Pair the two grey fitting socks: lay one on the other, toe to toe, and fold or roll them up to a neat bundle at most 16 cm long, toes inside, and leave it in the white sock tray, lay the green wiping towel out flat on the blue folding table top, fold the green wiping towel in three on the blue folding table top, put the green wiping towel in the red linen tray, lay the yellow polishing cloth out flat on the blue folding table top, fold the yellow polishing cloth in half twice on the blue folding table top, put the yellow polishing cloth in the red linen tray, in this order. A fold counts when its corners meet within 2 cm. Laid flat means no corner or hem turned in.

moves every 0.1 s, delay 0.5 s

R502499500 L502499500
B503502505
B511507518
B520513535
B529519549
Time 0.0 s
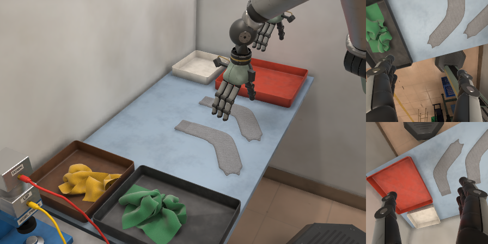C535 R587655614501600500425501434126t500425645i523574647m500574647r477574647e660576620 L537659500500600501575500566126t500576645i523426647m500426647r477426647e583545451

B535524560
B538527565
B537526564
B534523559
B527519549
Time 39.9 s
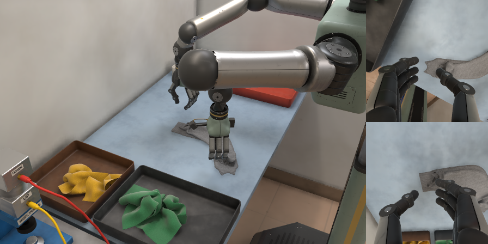C535 R497708582499600501588501452035t500473645i523526646m500526646r477526646e564606596 L524710504499600499494500600036t500528645i523474647m500474646r477474647e506603443

R505500499t500498500i500501500m500501500r500501500 L504499505t500501500i500499500m500499500r500499500
R506503496t500497500i500502500m500502500r500502500 L505501508500499500500t500502500i500498500m500498500r500498500
R509507494 L507502514500498500500
R512509494 L510502518500498500500t500501500
R513509494 L511503520500498500500i500499500m500499500
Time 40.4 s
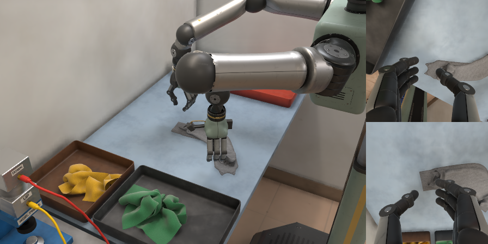C535 R496708581500600501588501452035t500473645i523526646m500526646r477526646e564606596 L523710503499600500494500600036t500528645i523474647m500474646r477474647e506603442

R512510494 L512505520500497500500
R511511494 L511507519500497500500
R510512494 L510508518500497501500
R509513495 L509510518500497501500
R508514497 L508512517501497500500
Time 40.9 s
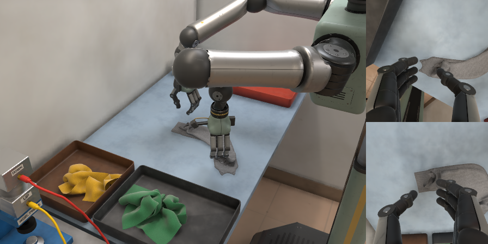C535 R500712578500600501588501452040t500470645i523528646m500527646r477528646e565608599 L527712510500600500491500600039t500529645i523472647m500473646r477472647e504604452

R505515499 L507515514501496500500
R503515500 L506517510500496500500e500511517
R502515500500500501500 L504519506500497500500
R502514500 L502519502
R502511500 L501516500
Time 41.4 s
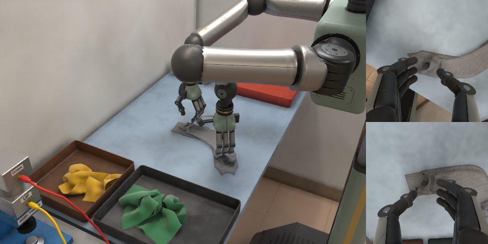C535 R505720575500600501588501452040t500470645i523528646m500528646r477528646e565612600 L532718521500600500485500599040t500529645i523472647m500472646r477472647e502609465

R501508499 L501512499
L502506499
hold
hold
hold
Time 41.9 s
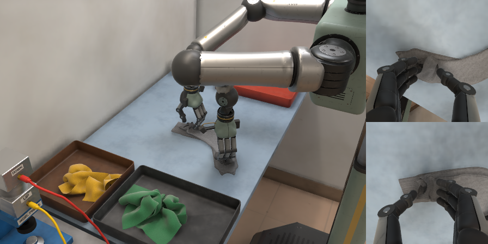C535 R505728575499600501588501452040t500470645i523528646m500528646r477528646e565617600 L533727523500600500481500598040t500529645i523472647m500472646r477472647e502616471

R501500500 L501500500
R501501500
R502501500 L501501500
R502501501 L501501500
R502501501 L501501500
R501501500 L501501501
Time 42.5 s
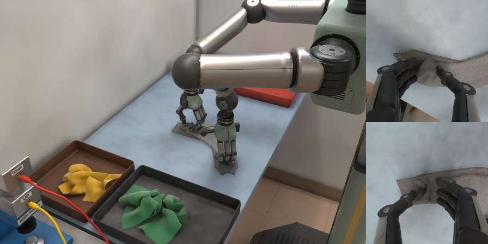C535 R505729575499600501588501452040t500470645i523528646m500528646r477528646e565618599 L533729523500600500481500598040t500529645i523472647m500472646r477472647e502617471

R501501500 L501501501
R501501500 L501501500
hold
R502500500 L502500500
hold
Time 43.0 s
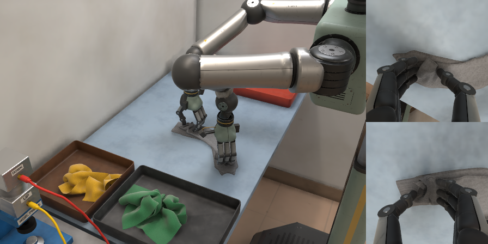C535 R505730575499600501588501452040t500470645i523528646m500528646r477528646e565619599 L533730523500600500481500598040t500529645i523472647m500472646r477472647e502618471

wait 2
R501501501 L501500500
R501503501 L501502500r500499500
R502504500 L501504500
R502503500
R501502500
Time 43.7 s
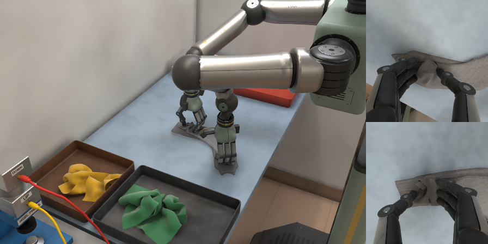C535 R505731575499600501588501452040t500470645i523528646m500528646r477528646e564619599 L533731523500600500481500598040t500529645i523472647m500472646r477472647e503618471

R501502500
Ri500501501m500501501r500501501
R502501500
hold
L501501500
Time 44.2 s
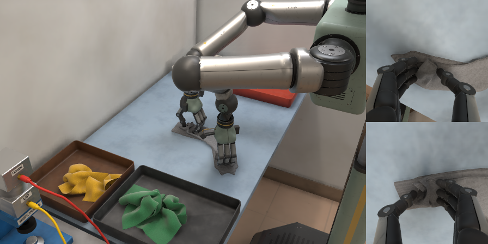C535 R505732575499600501588501452040t500470645i523527646m500527646r477527646e564621598 L533732523500600500481500598040t500529645i523472647m500472646r477472646e503619471

hold
Lr500499501
hold
R501501501t500497500i500505500m500506500r500505500 L501501499t500504500i500496500m500496500r500495501
R499501502t500493500i500510500m500510500r500510500 L501501497t500507500i500493500m500493500r500490501
R497501503t500490500i500515500m500515500r500515500 L502501495t500510500i500490500m500490500r500485501
R497501503t500488500i500518499m500518499r500518499 L502501493t500512500i500489500m500489500r500479500
R497501502t500487500i500520499m500520499r500520499 L503501493t500514500i500488500m500488500r500476499
R497501502t500488500i500519498m500519498r500519498 L503501493t500517500i500488500m500488500r500474498
R497501502i500514499m500515499r500515499 L502501494t500520499i500488500m500488500r500475497
